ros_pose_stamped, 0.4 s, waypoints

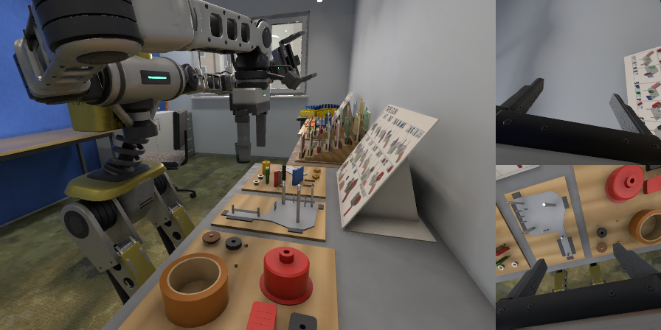R 395 -85 201, 0 0 -100, 0 -100 0, 110. L 467 229 409, 72 -67 18, 32 9 -94, 110. Base. Camera 542 -583 323, -29 91 -30, 95 30 -2
right_pose: {position: {x: 0.3951, y: -0.0851, z: 0.2010}, orientation: {x: -1.000, y: 0.001, z: -0.001, w: 0.001}}
right_gripper: {position: 0.1100}
left_pose: {position: {x: 0.4667, y: 0.2286, z: 0.4090}, orientation: {x: -0.168, y: 0.616, z: -0.655, w: 0.404}}
left_gripper: {position: 0.1100}
base: {forward: 0.0000, left: 0.0000, turn_left: 0.000}

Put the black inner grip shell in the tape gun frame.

right_pose: {position: {x: 0.3947, y: -0.0855, z: 0.1995}, orientation: {x: -1.000, y: 0.001, z: 0.000, w: 0.000}}
left_pose: {position: {x: 0.4340, y: 0.1885, z: 0.3945}, orientation: {x: 0.206, y: 0.597, z: -0.545, w: 0.552}}
